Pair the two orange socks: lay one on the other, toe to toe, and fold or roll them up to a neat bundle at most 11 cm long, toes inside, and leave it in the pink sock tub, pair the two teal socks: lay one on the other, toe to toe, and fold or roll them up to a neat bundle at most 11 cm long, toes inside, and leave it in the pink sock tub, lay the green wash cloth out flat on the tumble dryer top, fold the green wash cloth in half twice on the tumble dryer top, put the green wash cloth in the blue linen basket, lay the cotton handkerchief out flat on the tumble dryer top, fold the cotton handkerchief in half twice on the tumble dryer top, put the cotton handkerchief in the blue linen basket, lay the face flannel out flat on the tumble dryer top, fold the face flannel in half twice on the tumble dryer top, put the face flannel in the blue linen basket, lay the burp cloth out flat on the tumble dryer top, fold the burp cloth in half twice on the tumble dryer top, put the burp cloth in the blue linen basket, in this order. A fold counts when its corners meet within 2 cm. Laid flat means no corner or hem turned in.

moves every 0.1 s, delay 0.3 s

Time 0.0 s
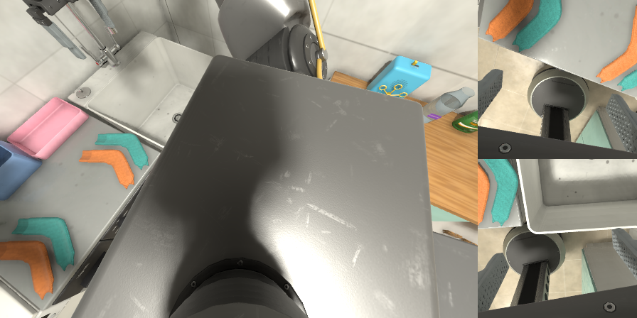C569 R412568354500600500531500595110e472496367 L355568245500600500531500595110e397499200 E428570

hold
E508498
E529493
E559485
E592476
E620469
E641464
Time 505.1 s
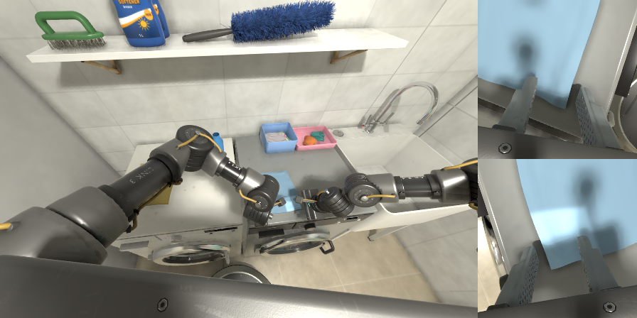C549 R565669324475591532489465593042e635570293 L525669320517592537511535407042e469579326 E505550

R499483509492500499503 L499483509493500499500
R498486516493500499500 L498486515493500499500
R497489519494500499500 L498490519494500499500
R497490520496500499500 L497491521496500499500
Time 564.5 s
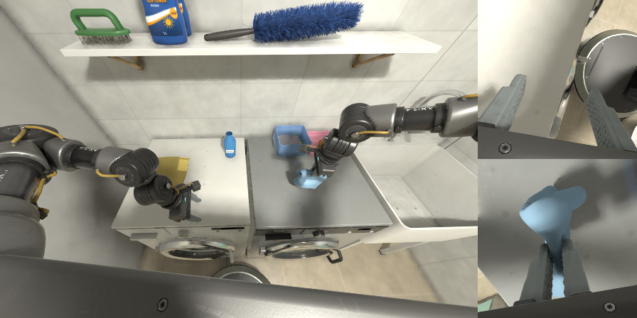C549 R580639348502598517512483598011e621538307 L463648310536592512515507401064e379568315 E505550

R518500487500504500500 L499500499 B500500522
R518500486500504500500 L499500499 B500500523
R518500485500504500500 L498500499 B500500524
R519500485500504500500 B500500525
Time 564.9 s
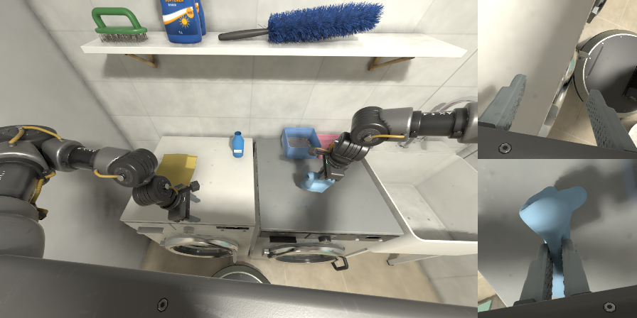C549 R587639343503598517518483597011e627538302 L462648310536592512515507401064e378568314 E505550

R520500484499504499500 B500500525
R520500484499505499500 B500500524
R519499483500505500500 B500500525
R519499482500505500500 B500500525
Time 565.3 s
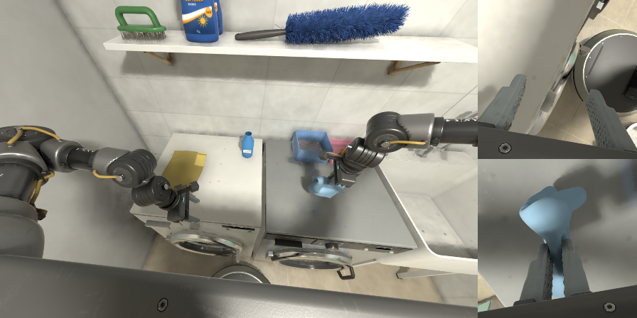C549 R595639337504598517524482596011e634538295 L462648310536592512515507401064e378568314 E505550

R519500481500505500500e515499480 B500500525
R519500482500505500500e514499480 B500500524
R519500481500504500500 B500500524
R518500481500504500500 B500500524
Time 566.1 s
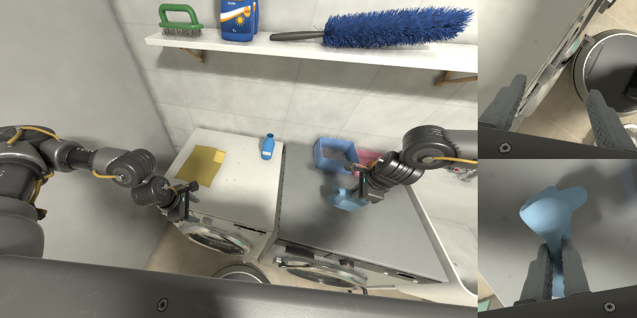C549 R611639322506598516537483591011e647539278 L462648310536592512515507401064e378568314 E505550

R514500482500504500500 L501500501 B500500520
R514500483500504499500 L501500501 B500500519
R513500482499504499500 B500500518
R512500483499504500500 L502499500500501500500 B500500517
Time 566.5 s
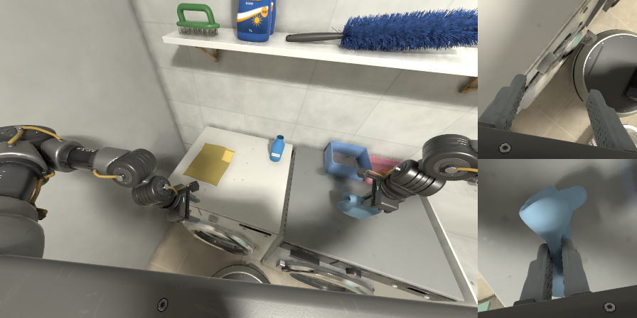C549 R618639314507598516543483588011e653541268 L462648310536592512515507401064e378568314 E505550

R511500485500504500500 L502499501 B500500515
R511500485500503500500 L502500501 B500500514
R510500486500503500500 L502500500 B500500513
R508500487500503500500 L502500500500501500500 B500500512
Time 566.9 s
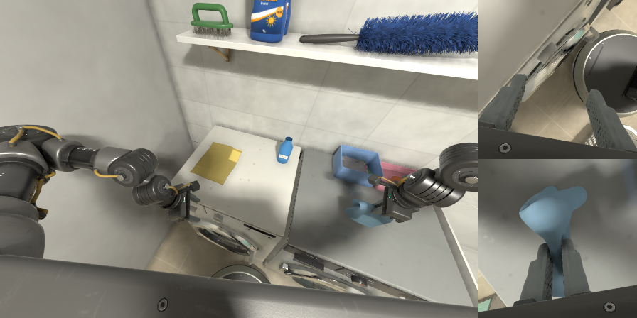C549 R623639307509599515549483586011e656543260 L463648310536592512515507401064e379568314 E505550

R507499488500502500500 L502500501 B500500510
R506499490500502500500 L502500501500501500500 B500500508
R506500491500502500500 L503500501 B500500507
R505500492500502500500 B500500505
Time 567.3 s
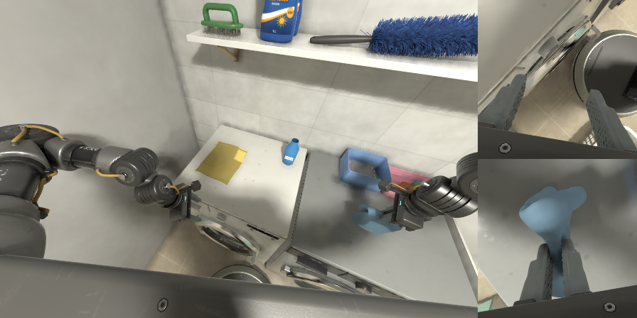C549 R627639301509599514553483583011e659545251 L463648310536592512514507401064e379568315 E505550

R504500493 L502500501500501500500 B500500503
R503500495500501500500 L502500501
R502500496 L502500501
R502500497 L502500501
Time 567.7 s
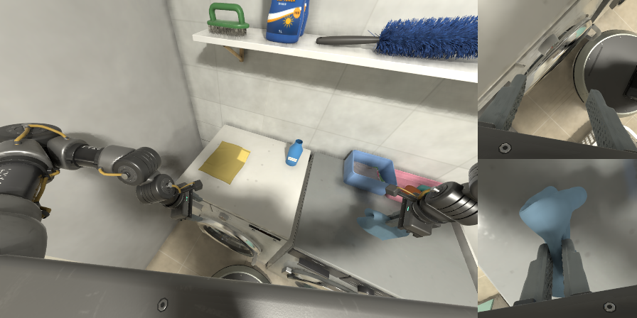C549 R630639297510599514555483581011e660547245 L464648311536592511513507401064e380568316 E505550

R501500498
L501500500500501500500
R500500499
hold
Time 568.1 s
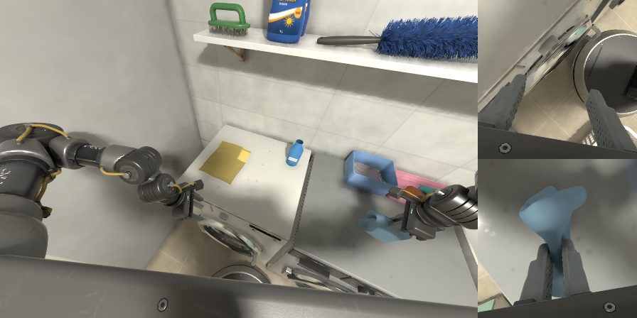C549 R631639295510599514556483581011e661548243 L465648311537592511512507401064e381568316 E505550

hold
hold
hold
hold
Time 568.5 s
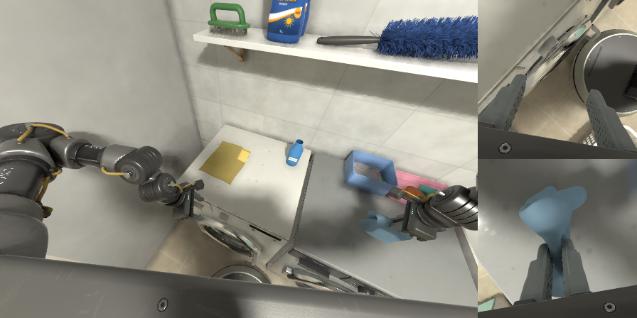C549 R631639295510599514556483581011e661548242 L466648311537592511511507401064e381568316 E505550

hold
R502498504
R504495510501499499500
R507492518502498498500
R509489524503498498500
R511487529504498498500
R512487530504498498500
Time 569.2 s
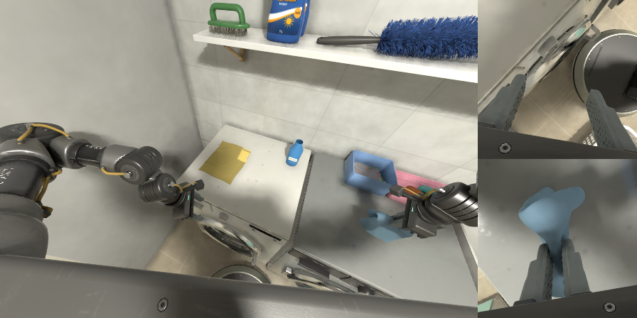C549 R632638298510598515555482581011e660548243 L466648311537592511511507401064e381568317 E505550

R513488531504498497500
R513488531505498497500
R513490532505497497500
R513491532505497497500
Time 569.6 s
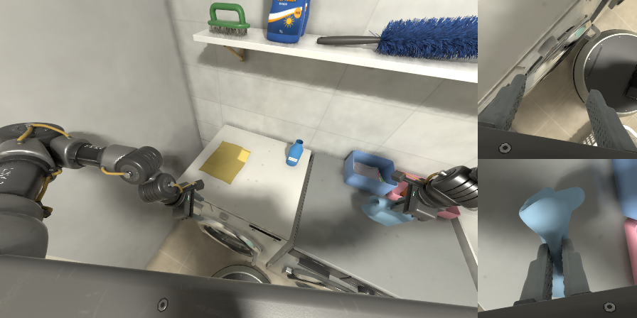C549 R637633310513597520553476582011e660545247 L466648311537592511511507401064e381568316 E505550

R513493532505497497500
R513495532505497497497
R513496533505497497500
R514496533505497497500
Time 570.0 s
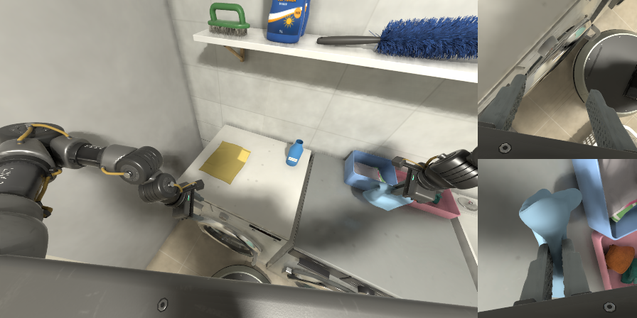C549 R643629323516595527548469582011e658543253 L466648311537592511511507401064e381568316 E505550

R514496533505497497500
R513497533506496497500
R513499532506496497500
R513500531505497497500
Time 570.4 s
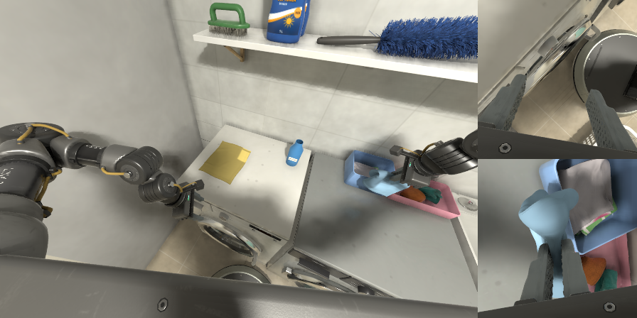C549 R649627337518592534543462582011e656542259 L466648311537592511511507401064e381568316 E505550

R513504531504499498500
R512509531503500498500
R512513530503500499500
R511516528502500499500
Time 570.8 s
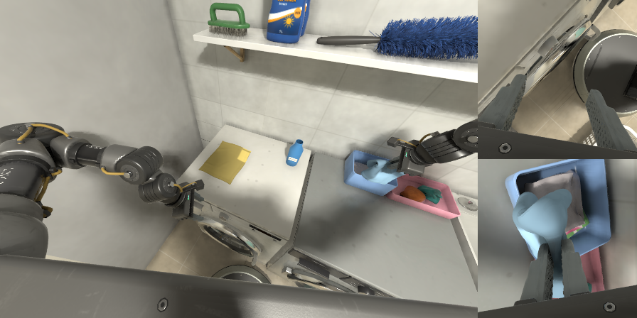C549 R654627351519589541538455581011e654543266 L466648311537592511511507401064e381568317 E505550

R510519525502500499500
R509521524502500499500
R509518525503500498500
R510512526504500498500
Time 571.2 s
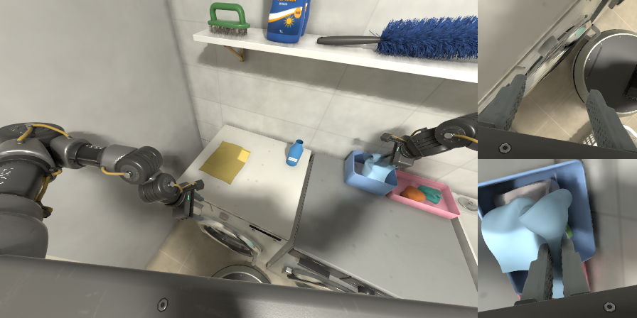C549 R659633363521588543538452579011e650546275 L466648311537592511511507401064e381568316 E505550

R508506521504500498500
R505503513504500498500
R502500506
hold
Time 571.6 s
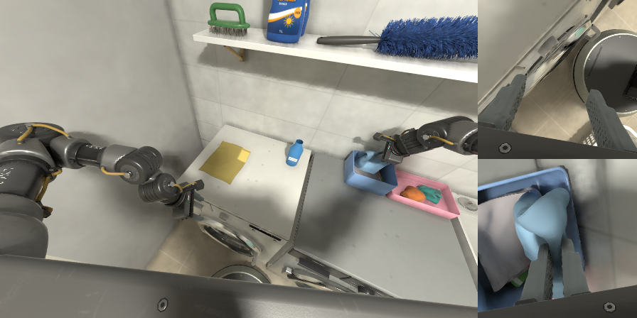C550 R663640374522585547537448577011e644552285 L466648311537592511511507401064e381568316 E505550

hold
hold
hold
hold
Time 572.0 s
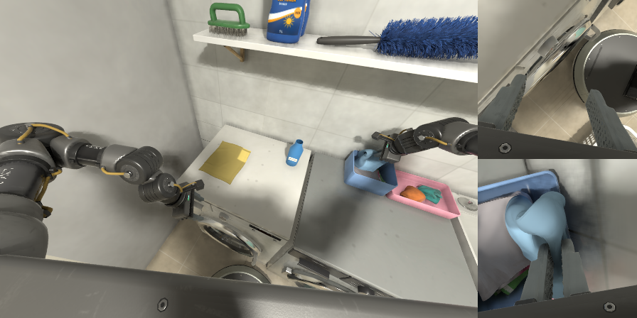C549 R664640377523584549536445576011e643554287 L466648311537592511511507401064e381568317 E505550

hold
hold
R500500500
hold
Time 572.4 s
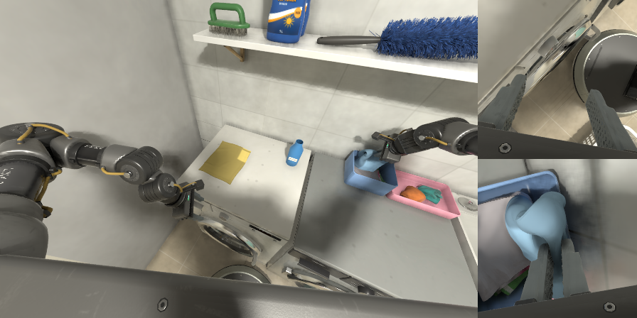C549 R664640377523584549536445576011e643554287 L466648311537592511511507401064e381568316 E505550

hold
hold
hold
R500497500
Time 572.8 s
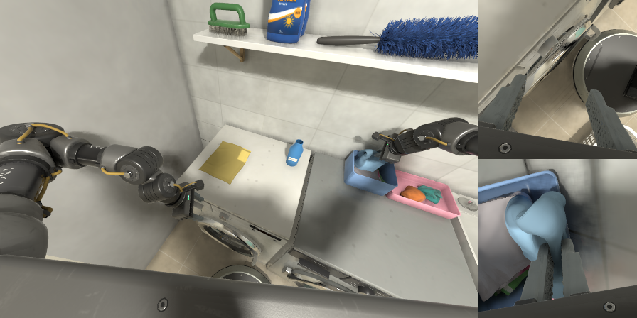C549 R664640377523584549536445576011e643554287 L466648311537592511511507401064e381568316 E505550

R500495500
R500491502502500499500
R501488504
R504489507503500499500
R505493511503500499500
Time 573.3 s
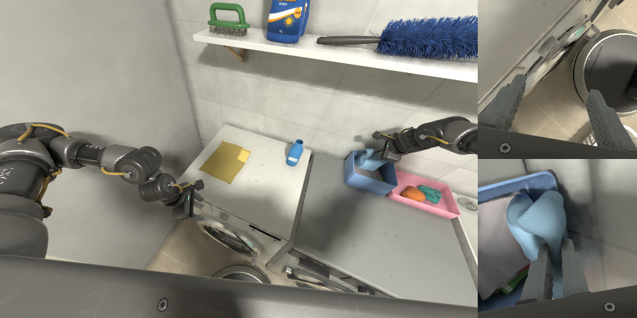C549 R664639377524584549536445576011e643553287 L466648311537592511511507401064e381568316 E505550

R506497513503500498500
R506499513
R504500510502500499500
R502500507
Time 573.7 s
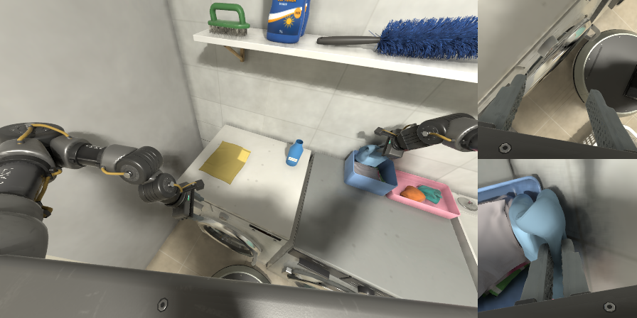C549 R665635381525581553535442573011e643553287 L466648311537592511511507401064e381568317 E505550

hold
hold
hold
hold
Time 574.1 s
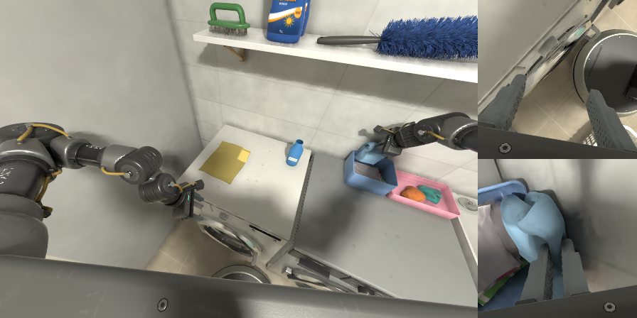C550 R667635384526580554534440572010e640554290 L466648311537592511511507401064e381568316 E505550

hold
hold
hold
R500502500500500500500
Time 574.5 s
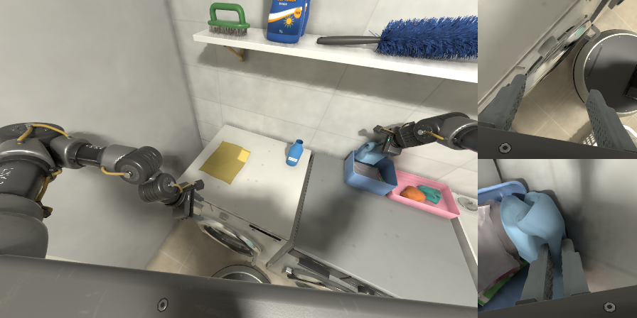C549 R667635384526580554534440572010e640554290 L466648311537592511511507401064e381568316 E505550

R500505499499500500500
R499509498497500501500
R498511496496500502500
R496510492495500503500
R494508488494500503500
R493506485494500503500
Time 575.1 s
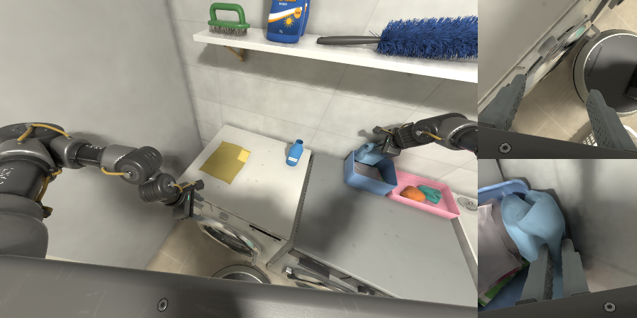C549 R667637384525581553535442573010e639555291 L466648311537592511511507401064e381568317 E505550

R493506485494500503500
R493508485494500503500
R493509485493500503500
R493510485493500503500
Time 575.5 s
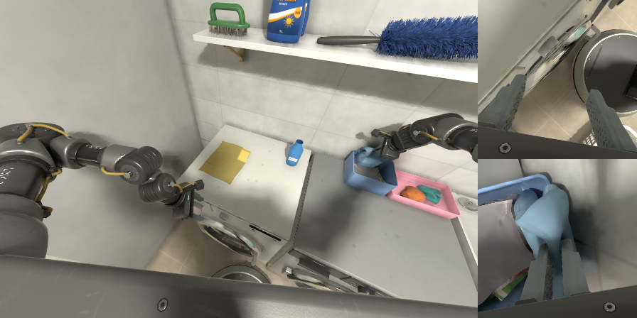C549 R665641379522586546537449578011e639556291 L466648311537592511511507401064e381568316 E505550

R493509486493500503500
R493510486494500503500
R494509487494500503500
R494510486494500503500
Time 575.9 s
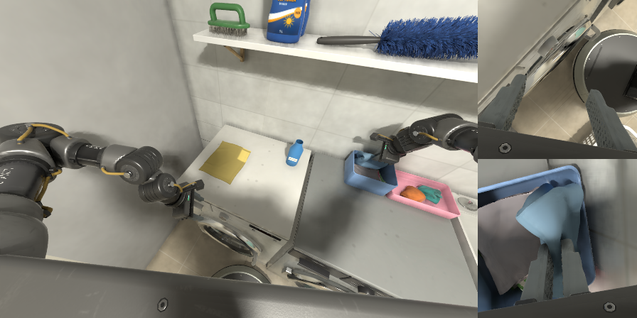C549 R662644373518591538539458582010e639556291 L466648311537592511511507401064e381568316 E505550

R494510487495500503500
R494512488494500503500
R495513490494500503500e493503508
R496514494495500502500
